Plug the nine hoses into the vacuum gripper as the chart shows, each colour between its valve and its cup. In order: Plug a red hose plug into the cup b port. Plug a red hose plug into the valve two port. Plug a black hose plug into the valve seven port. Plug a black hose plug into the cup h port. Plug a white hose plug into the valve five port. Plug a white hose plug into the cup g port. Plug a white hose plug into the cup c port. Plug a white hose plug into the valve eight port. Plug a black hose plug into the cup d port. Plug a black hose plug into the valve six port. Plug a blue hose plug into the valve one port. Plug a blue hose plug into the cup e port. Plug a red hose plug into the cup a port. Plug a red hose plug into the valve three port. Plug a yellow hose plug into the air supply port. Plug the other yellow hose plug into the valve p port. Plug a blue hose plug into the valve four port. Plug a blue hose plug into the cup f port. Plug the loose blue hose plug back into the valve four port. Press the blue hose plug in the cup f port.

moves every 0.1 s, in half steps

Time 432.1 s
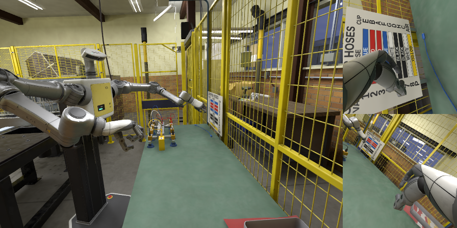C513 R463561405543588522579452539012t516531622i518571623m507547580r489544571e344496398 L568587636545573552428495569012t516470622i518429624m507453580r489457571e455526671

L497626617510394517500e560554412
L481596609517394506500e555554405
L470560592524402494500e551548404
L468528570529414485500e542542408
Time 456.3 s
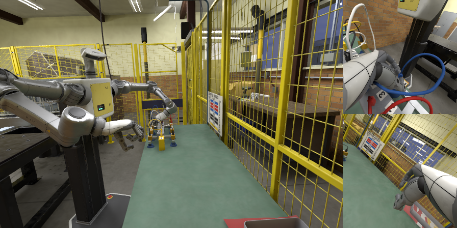C513 R463560405543588522579452539012t516531622i518571623m507547580r489544571e345496398 L452602620439569538548495588001t518462621i520438623m507451568r489453560e448524678

L498512501t502478491
Lt502478492
Lt502478491
Lt502478492
Lt502478491
Lt502479492i503520489
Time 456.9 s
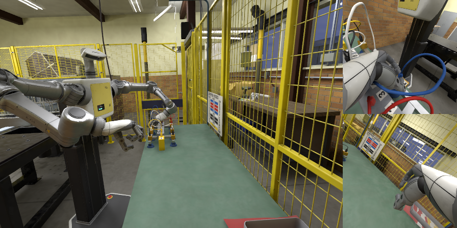C513 R463560405543588522579452539012t516531622i518571623m507547580r489544571e345496398 L451603620439569538548494588001t518462621i520439623m507451568r489453560e448524678

L500504502t500489501i501510498m500501503r500501502
L500502502t496511510i497488509m500502508r500503507
L499502504t495526511i497470511m500501507r500501507
L497498503t494529508i496468508m500500507r500502508
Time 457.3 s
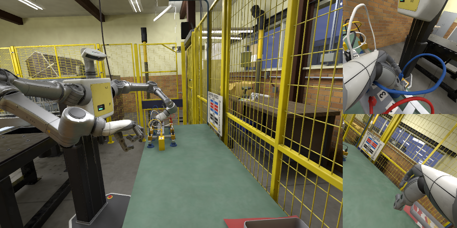C513 R463560405543588522579452539012t516531622i518571623m507547580r489544571e345496398 L452602620439569538548495588020t515472631i517419634m507453575r489455567e448524678

L504490499t495529503i498474503m500500506
L513482497t497521500i500493500
L516476494t498510498i500500499
L515472491t500499500i500502500
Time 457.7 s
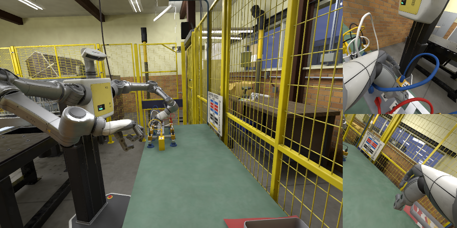C513 R463560405543588522579452539012t516531622i518571623m507547580r489544571e344496398 L454598619439569538548495588051t511496632i516405634m507453580r489457571e449523677

L513474491t501496500e510486492
L513476491
L513476491t500498500
L513476491
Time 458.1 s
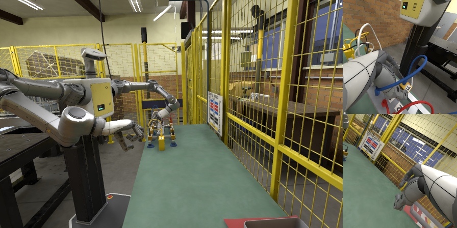C513 R463560405543588522579452539012t516531622i518571623m507547580r489544571e344495398 L457594617439569537548495588046t512492633i516406635m507453580r489457571e451520676

L517472492
L519470490
L519466488
L522462487
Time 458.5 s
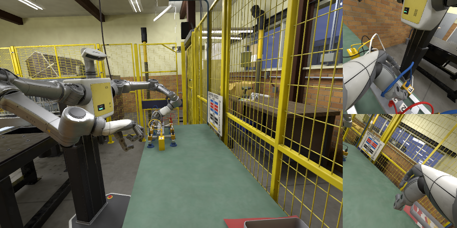C513 R463560405543588522579452539012t516531622i518571623m507547580r489544571e344495398 L461587614439570537548495588046t512492633i516406635m507453580r489457571e452518674

L527454482
L532444479
L534434473
L533422467e526470470
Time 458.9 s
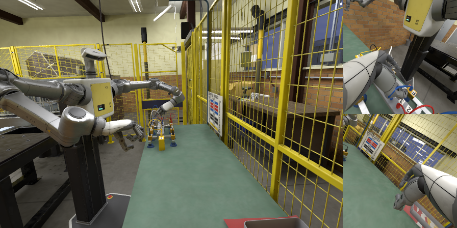C513 R463560405543588522579452539012t516531622i518571623m507547580r489544571e344495398 L468575609438569537548496588042t512487634i516406635m507453580r489457571e456516671

L525414451t499503500
L517412432501498496500t499504500
L503438416501498496500t500501500
L500456403501498496500
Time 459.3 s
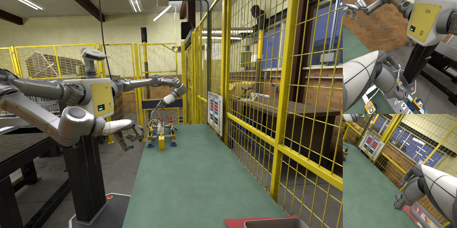C513 R463560405543588522579452539012t516531622i518571623m507547580r489544571e344495398 L472560594439570537547494588046t512492633i516406635m507453580r489457571e462510663

L501470397499498498500e544496435
L502476395499496498500t500499498i500502498e543496430
L501482393498498500500t501495495i500505495e543500422
L501484393t502492492i500508492
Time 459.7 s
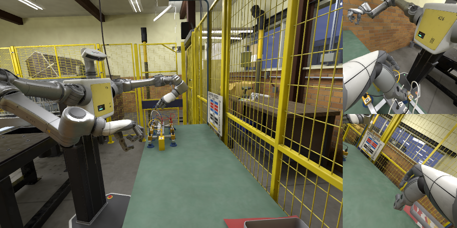C513 R463560405543588522579452539012t516531622i518571623m507547580r489544571e344496398 L473555571439571536546494589040t513488630i516411631m507453580r489457571e470509649

L501486393500500502500t502491491i500509491
L501486397500502502500t502491494i501509494
L500486405500502502500t502491497i501509497
L499488421i501507500e522500421
